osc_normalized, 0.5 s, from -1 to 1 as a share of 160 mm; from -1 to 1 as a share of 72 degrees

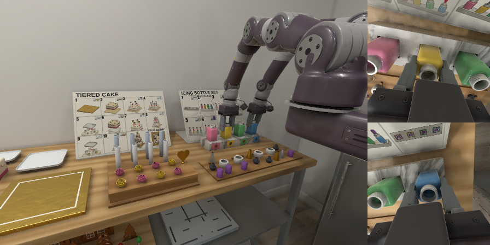R 536 -127 98, 18 0 -98, 3 -100 0, 43. L 533 53 93, 0 1 -100, 3 -100 -1, 44. Base. Camera -160 608 376, 87 -39 -29, -40 -92 3

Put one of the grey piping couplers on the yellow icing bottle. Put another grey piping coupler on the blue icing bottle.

[-0.003, -0.003, 0.007, -0.005, 0.000, -0.001, -0.37, -0.019, 0.005, 0.011, 0.000, 0.000, 0.000, -0.37, 0.000, 0.000, 0.000]
